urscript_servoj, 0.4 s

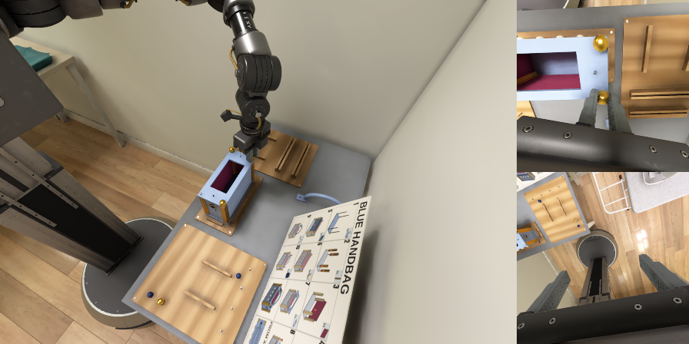R joints 136 27 -95 137 -68 39 -154, 336 -154 516, 0 0 -100, 0 -100 0, 110. L joints 84 64 -113 105 -62 -10 -59, 418 453 149, 0 0 -100, 15 99 0, 17. Torso joints 860. Camera 676 56 735, -29 50 -82, 85 53 2
servoj([2.3787, 0.4692, -1.6579, 2.3865, -1.1896, 0.6881, -2.6889]) # right
rq_move(0) # right
servoj([1.4591, 1.1119, -1.9808, 1.8384, -1.0838, -0.1756, -1.0292]) # left
rq_move(215) # left
set_torso([0.860])

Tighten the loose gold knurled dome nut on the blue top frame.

servoj([2.3777, 0.4686, -1.6579, 2.3880, -1.1887, 0.6864, -2.6870]) # right
servoj([1.5027, 1.1022, -2.0470, 1.8421, -1.0543, -0.1660, -2.0277]) # left
rq_move(223) # left
